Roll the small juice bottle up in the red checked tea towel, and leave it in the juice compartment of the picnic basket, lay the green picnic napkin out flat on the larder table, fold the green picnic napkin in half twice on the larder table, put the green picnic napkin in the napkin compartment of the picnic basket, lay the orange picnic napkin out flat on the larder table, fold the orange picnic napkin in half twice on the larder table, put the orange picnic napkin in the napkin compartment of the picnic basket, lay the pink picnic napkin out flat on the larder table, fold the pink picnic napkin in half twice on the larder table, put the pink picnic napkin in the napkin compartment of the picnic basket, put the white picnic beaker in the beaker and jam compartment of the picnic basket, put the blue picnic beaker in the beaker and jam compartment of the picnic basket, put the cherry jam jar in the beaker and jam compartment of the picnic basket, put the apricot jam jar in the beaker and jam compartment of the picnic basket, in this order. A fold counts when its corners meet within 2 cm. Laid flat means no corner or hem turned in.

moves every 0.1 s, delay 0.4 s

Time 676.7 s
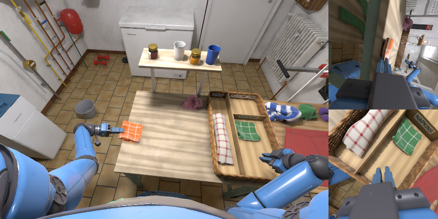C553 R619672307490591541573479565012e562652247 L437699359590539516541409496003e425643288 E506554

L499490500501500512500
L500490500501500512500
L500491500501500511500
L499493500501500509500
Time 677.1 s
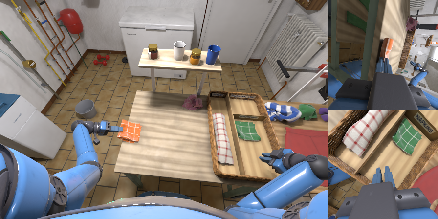C553 R619672307490591541573479565012e562652247 L436696359585550517551414495003e428646284 E506554

L499495500501500506500
hold
L500499500500501501500
hold
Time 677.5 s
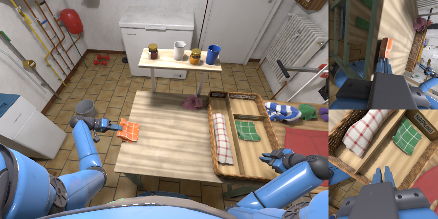C553 R619672307490591541573479565012e562652247 L436691359575564518566425494003e433648280 E506554

hold
hold
hold
R500498500 L500498500
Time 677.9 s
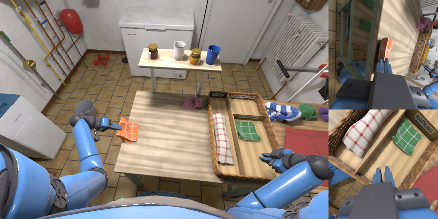C553 R619672307490591541573479565012e562652247 L436690359571568518570429493003e434648279 E506554

R500492500e500493500 L500492500e501493499
R500484500e500484500 L500484500e501484499
R500478499e500479500 L500478500e500479499
R500474499e502479501 L500474500e500479499
R500477500e501480501 L500476500e500480499
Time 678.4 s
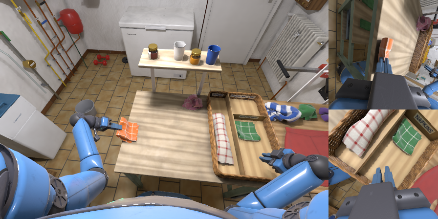C553 R619672307490591541573479565012e562652247 L436690359571568518570429493003e434648279 E506554

R500480500e500480500 L500480500e500481499
R500481500e500480500 L500481500e500481499
R500481500e500480500 L500481500e500481499
R500481500e500480500 L500481500e500481499
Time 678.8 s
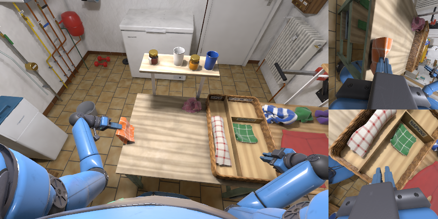C553 R619670307490591541573479564012e562653247 L436688359571568518570429492003e434649279 E506554

R500481500e499480500 L500481499e500481499
R500484500e498480499 L500484499e500480499
R499491499e497485498 L500491500e500485499
hold
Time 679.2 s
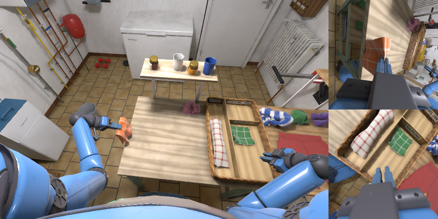C553 R619671307490591541573479565012e562653247 L436688359571568518570429492003e434649279 E506554

R500500500
hold
hold
hold
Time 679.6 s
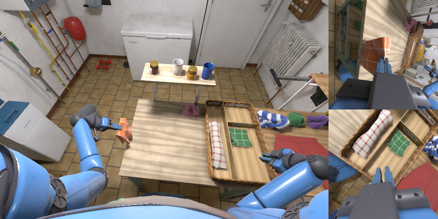C553 R619672307490591541573479565012e562652247 L436690359571568518570429493003e434648279 E506554

hold
hold
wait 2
B500495500
B500486500
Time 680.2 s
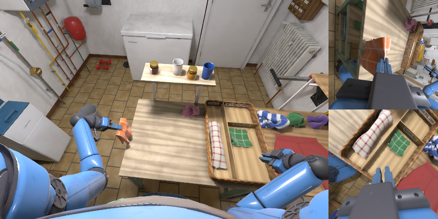C553 R619672307490591541573479565012e562652247 L436690359571568518570429492003e434648279 E506554

B500476500
B500467500
B500460501
B500454501
B500449500
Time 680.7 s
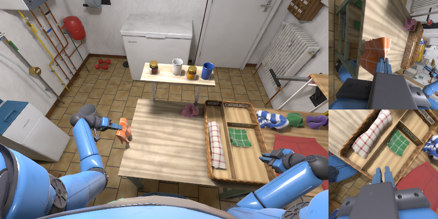C553 R620672307491591541573478565012e565652246 L437691359571568518570429493003e437648279 E506554

B499446500
B499446501
B500446501
B500447500
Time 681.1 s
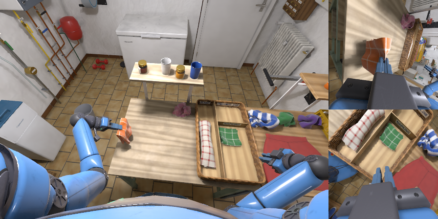C553 R619672307490591541573479565012e561652247 L436690359571568518570429492003e433648279 E506554

B500451500
B500457500
B500463500
B500471500
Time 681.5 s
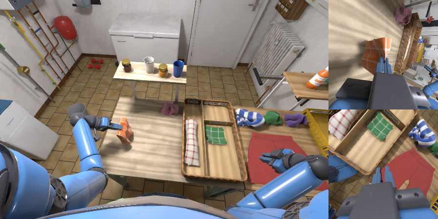C553 R619672307490591541573479565012e564652247 L436690359571568518570429492003e436648279 E506554

R497498500 B500479501
B500489500
hold
hold
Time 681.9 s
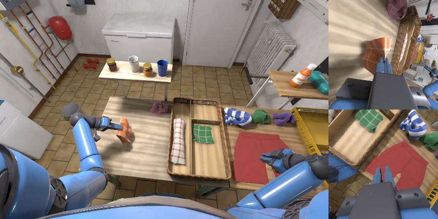C553 R618673307490591541573479565012e560652247 L435690359571568518570429492003e432648279 E506554

hold
hold
hold
hold
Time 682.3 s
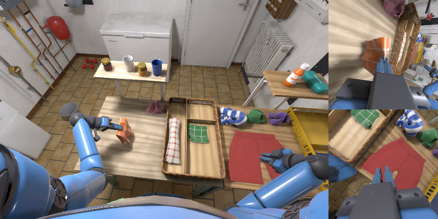C553 R618673307490591541573479565012e561652247 L435690359571568518570429492003e432648279 E506554

hold
hold
hold
hold
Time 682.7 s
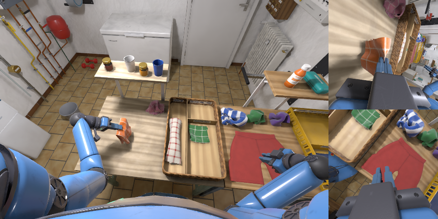C553 R619672307490591541573479565012e562652247 L436690359571568518570429493003e434648279 E506554

hold
hold
hold
hold
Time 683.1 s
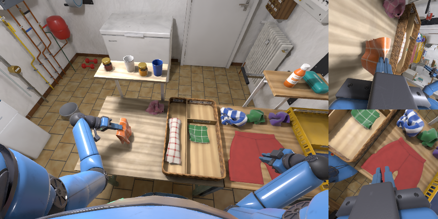C553 R619672307490591541573479565012e562652247 L436690359571568518570429492003e434648279 E506554

L501499500501501501500
L504498501502503502500
L508496501504504504500
L513494500506506507500
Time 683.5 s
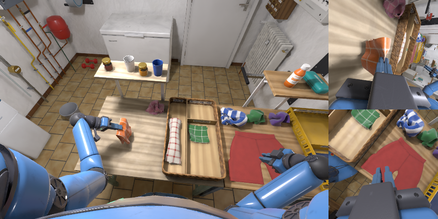C553 R619672307490591541573479565012e562652247 L436690359571568518570429492003e433648279 E506554

L517492500508509509500
L519491500509510509500
L519491501509510509500
L518491501509510509500
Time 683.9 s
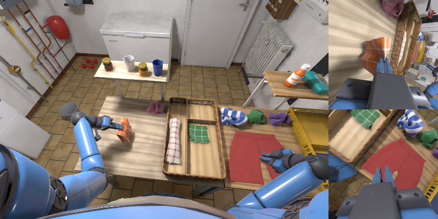C553 R619672307490591541573479565012e562652247 L438689360569570518572432487003e435649278 E506554

L517491501509510509500
L518491501509510509500
L519490502509511510500
L519489502509511510500
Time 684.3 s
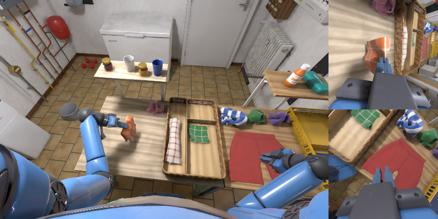C553 R619672307490591541573479565012e562652247 L446686360562577518578445468003e439650275 E506554

L519489502509510510500
L520489501510510510500
L521489500509511510500
L521491500509511509500
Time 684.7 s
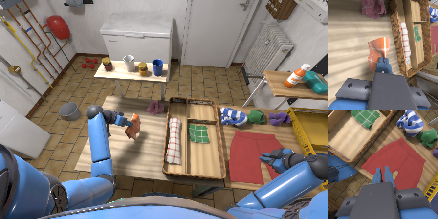C553 R619672307490591541573479565012e562652247 L455681361551583520577465447003e443651273 E506554

L522494500509511508500
L528496499509512507500
L533497498508512507500
L534497498509513507500
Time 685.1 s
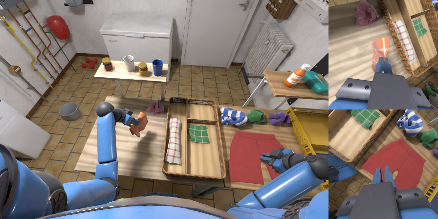C553 R619672307490591541573479565012e562652247 L463676361543587525572483433003e446651271 E506554

L533498498509513507500
L532499497508512507500
L532499497508512507500
L533498497509513507500
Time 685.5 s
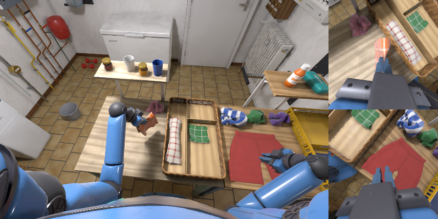C553 R619672307490591541573479565012e562652247 L475674360537588529560501420003e448652269 E506554

L534497498509513507500
L535497497508513506500
L536498496508513507500
L534498497509513507500
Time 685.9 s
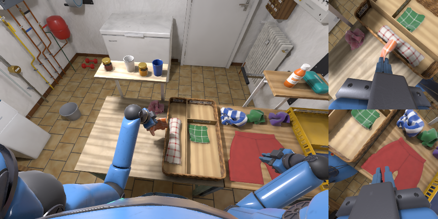C553 R619672307490591541573479565012e562652247 L492674359533588535540520410003e451652267 E506554

L532498498508512506500
L533498498507511505500
L535499498507510505500
L536500498507508504500
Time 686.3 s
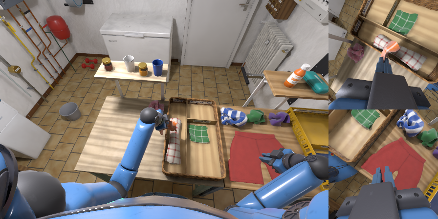C553 R619672307490591541573479565012e562652247 L508673357531586540518536408003e455651268 E506554

L538501497506506502500
L539502496504504501500
L540502496504502501500
L538502496504502500500
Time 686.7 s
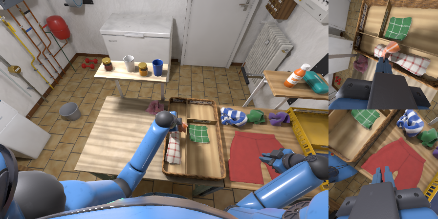C553 R619672307490591541573479565012e562652247 L521672357531585544502545411003e459651270 E506554

L536503495503502500500
L535504495503502500500
L534506496503502500500
L528513497502501500500
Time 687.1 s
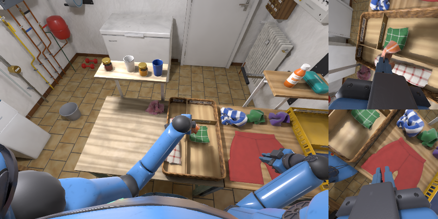C553 R619672307490591541573479565012e562652247 L538673355531582548495552415003e466649273 E506554

L521519498502501500500
L513519498
L507514499
L503508499
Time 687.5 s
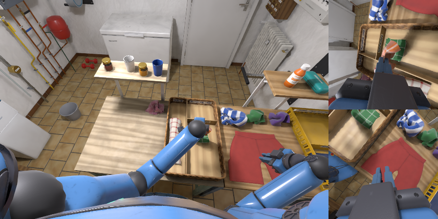C553 R619672307490591541573479565012e562652247 L554676353532580551492556418003e474646275 E506554

L500504499
hold
hold
hold
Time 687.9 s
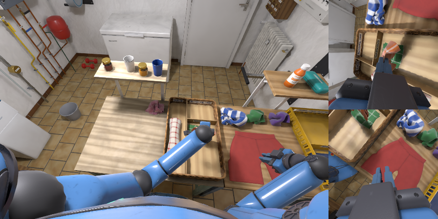C553 R619672307490591541573479565012e562652247 L561683352532579552491558419003e477645276 E506554

L500500500500500501500
hold
hold
hold
L500500501
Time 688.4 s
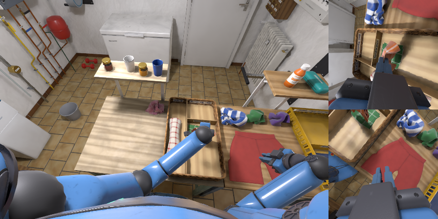C553 R619672307490591541573479565012e562652247 L561684352533579552491557419003e477645275 E506554

L500500503501500500500
L501501508502500500500
L501503513504500499500
L501504515504500499500
L500503516505500500500
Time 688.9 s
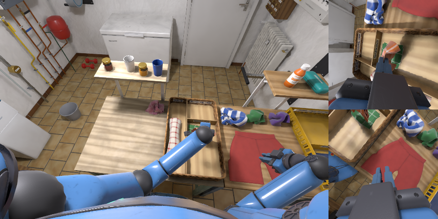C553 R619672307490591541573479565012e562652247 L561685352532579552491557419003e477645276 E506554

L500503517505500500500
L500504516505500499500
L500506513505500499500
L501509509505500500500
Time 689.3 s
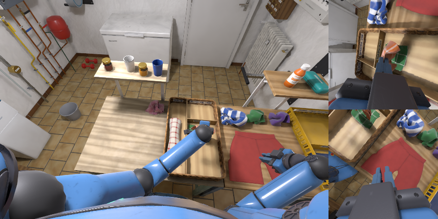C553 R619672307490591541573479565012e562652247 L562686357533576556491561421003e478644277 E506554

L501510502504500500500
L501511495503500499500
L500510490
L499507487501500500500
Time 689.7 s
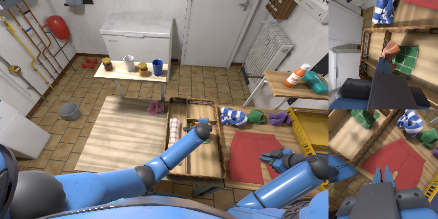C553 R619672307490591541573479565012e562652247 L562688364533572561492567426003e479643279 E506554

L498506484
L498506484
L498506484
L499506485
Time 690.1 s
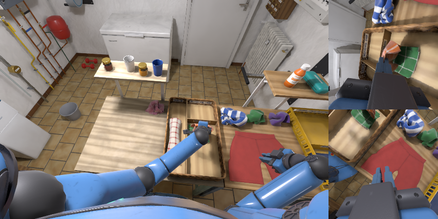C553 R619672307490591541573479565012e562652247 L563693363533569565492570429003e479644278 E506554

L499506484
L498507483499500500500
L498508484498500500500
L498508485498501500500
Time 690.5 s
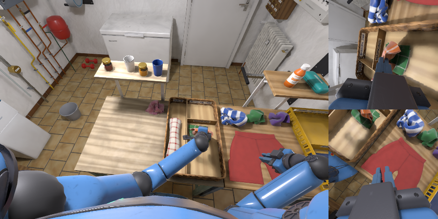C553 R619672307490591541573479565012e562652247 L562696356533569565492570429003e476646274 E506554

L497508487498500500500
L498507488497500501500
L499505491
hold
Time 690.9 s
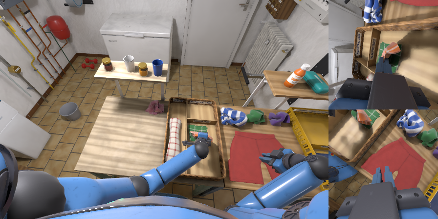C553 R619672307490591541573479565012e562652247 L561699349533570564492569428003e474647271 E506554

L500500499
hold
hold
L499501499499500500500
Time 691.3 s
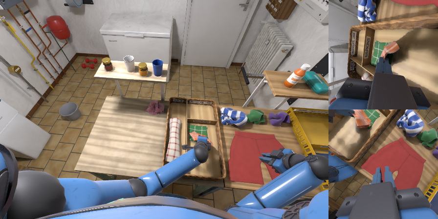C553 R619672307490591541573479565012e562652247 L560702344533572561491567426003e472648269 E506554

L499502497498500500500
L499504493495500500500
L499507488492500501500
L499508486491500501500
L499508485490500501500
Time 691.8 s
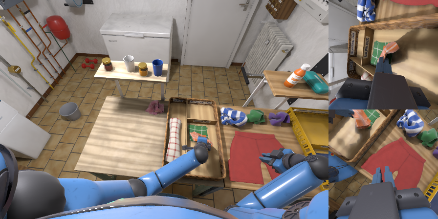C553 R619672307490591541573479565012e562652247 L560702343533573560491566425003e472648269 E506554

L498509485489500501500
L498510486490500501500
L498511487491500501500
L499511488492500501500
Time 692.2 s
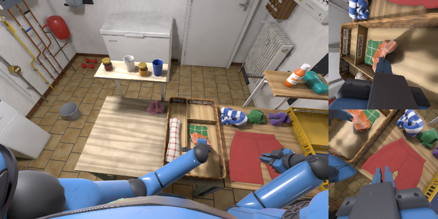C553 R619672307490591541573479565012e562652247 L560705339532578553491558419003e472648269 E506554

L499511488492500501500
L499511488493500500500
L499512490494500500500
L499513491494500501500
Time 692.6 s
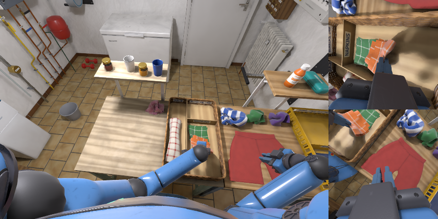C553 R619672307490591541573479565012e562652247 L559710332530587539490544411003e472648269 E506554

L499512493496500501500
L499510495497500500500
L499507496
L500503498
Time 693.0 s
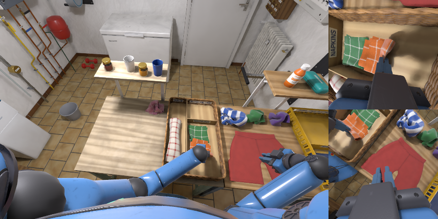C553 R619672307490591541573479565012e562652247 L558715328530590531490536407003e473648270 E506554

hold
hold
L499500499
L499500499499500500500
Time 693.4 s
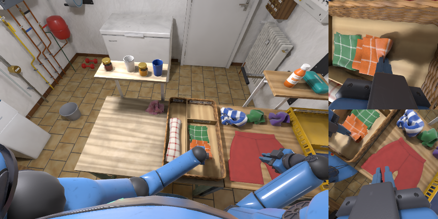C553 R619672307490591541573479565012e562652247 L558719325529592527490531405003e473647270 E506554

L500501497498500500500
L500501495498500501500
L499501493497500501500
L499501491496500500500
L498501490495500500500
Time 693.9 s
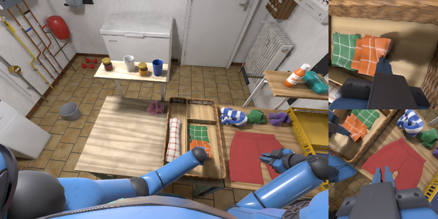C553 R619672307490591541573479565012e562652247 L558720325529592527490531405003e473647270 E506554

L498501491495501501500
L499501493496501501500
L499501495
L500501497499499500500
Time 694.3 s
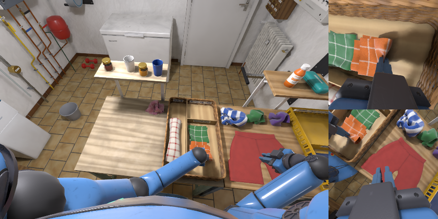C553 R619672307490591541573479565012e562652247 L557720321529593522490526404003e473648269 E506554

hold
L500500500499500500500
hold
hold
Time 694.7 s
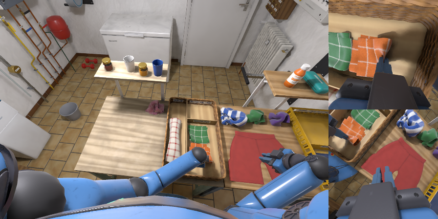C553 R619672307490591541573479565012e562652247 L557721319528594517489521403003e473648269 E506554

hold
L500500499500500500515
L500500499500500500514
hold
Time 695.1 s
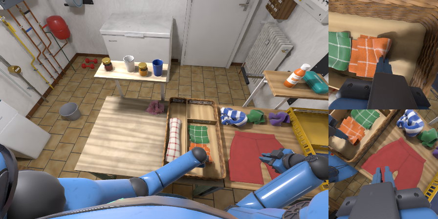C553 R619672307490591541573479565012e562652247 L557721319528595517489520403003e473648270 E506554

hold
hold
hold
hold
L500499498
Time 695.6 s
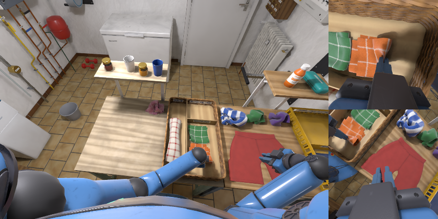C553 R619672307490591541573479565012e562652247 L557721318528595517489520403003e473648269 E506554

L500498496498500500500
L500498493497500500500
L500497492496500500500
L499496492495500501500
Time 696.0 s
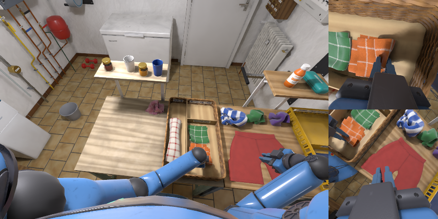C553 R619672307490591541573479565012e562652247 L557721318528595517489520403017e473648269 E506554

L499496493495500501500
L500496493496500500500
L500495494497500500500
L499493495497500500500
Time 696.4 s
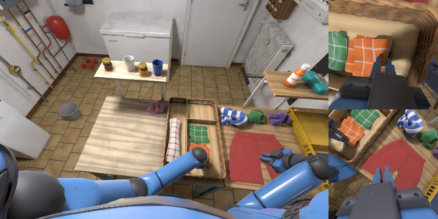C553 R619672307490591541573479565012e562652247 L557720315528595512489515402017e473648269 E506554

L499492497
L500492499
L500492499
L500491499
